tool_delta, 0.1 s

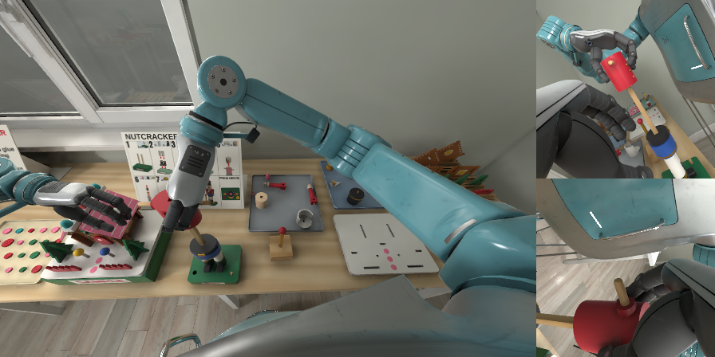R -163 281 177, -55 84 -1, 3 1 -100, 44, tips 15 16 124, 24 75 125, 7 74 125. L -342 362 193, 54 82 -19, -84 53 -11, 43, tips 15 -18 124, 24 -76 126, 7 -76 126. Base. Head -16 48. Camera 624, 0 74 67, 100 0 0

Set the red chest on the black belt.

R517500524500500500485t501521496i499490498m500489497 L500500500500500500499t500500500
